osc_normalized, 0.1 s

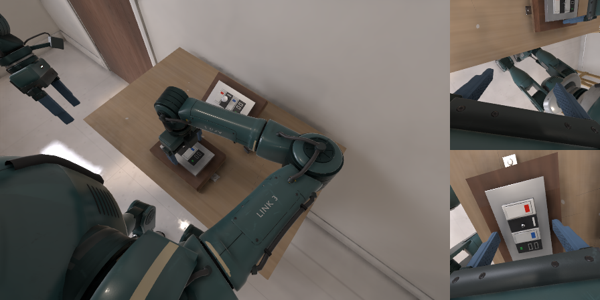R 359 -57 70, -1 0 -100, 97 -26 0, 95. L 290 230 189, -14 -48 -87, -57 -68 47, 110. Base. Camera 139 -267 647, 41 16 -90, 40 -92 2

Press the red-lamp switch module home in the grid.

[0.004, 0.004, 0.000, 0.000, 0.000, 0.000, -0.10, 0.000, 0.000, 0.000, 0.000, 0.000, 0.000, -1.00, 0.000, 0.000, 0.000]
